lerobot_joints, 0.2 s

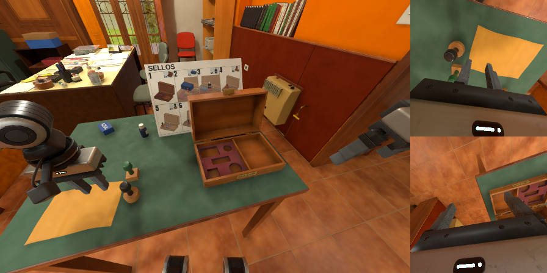R joints 101 90 -76 133 -79 98 -146, 314 -330 201, 20 4 -98, -18 98 0, 110. L joints 67 83 -68 138 87 -91 69, 288 293 86, 0 0 -100, -25 97 0, 32. Torso joints 330. Base. Camera 123 2 428, 73 1 -68, 2 -100 0
{"right_j1.pos": 101.1, "right_j2.pos": 90.0, "right_j3.pos": -76.4, "right_j4.pos": 133.0, "right_j5.pos": -79.4, "right_j6.pos": 97.8, "right_j7.pos": -146.2, "right_grip.pos": 100, "left_j1.pos": 66.7, "left_j2.pos": 83.0, "left_j3.pos": -67.9, "left_j4.pos": 137.8, "left_j5.pos": 87.4, "left_j6.pos": -91.2, "left_j7.pos": 68.6, "left_grip.pos": 29, "t1.pos": 330.0, "forward.pos": 0.0, "left.pos": 0.0, "turn_left.pos": 0.0}

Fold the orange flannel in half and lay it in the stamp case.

{"right_j1.pos": 101.1, "right_j2.pos": 90.0, "right_j3.pos": -76.4, "right_j4.pos": 133.0, "right_j5.pos": -79.4, "right_j6.pos": 97.7, "right_j7.pos": -146.2, "right_grip.pos": 100, "left_j1.pos": 63.7, "left_j2.pos": 82.5, "left_j3.pos": -69.9, "left_j4.pos": 137.3, "left_j5.pos": 83.3, "left_j6.pos": -88.3, "left_j7.pos": 68.3, "left_grip.pos": 29, "t1.pos": 330.0, "forward.pos": -0.1, "left.pos": 0.0, "turn_left.pos": 0.0}
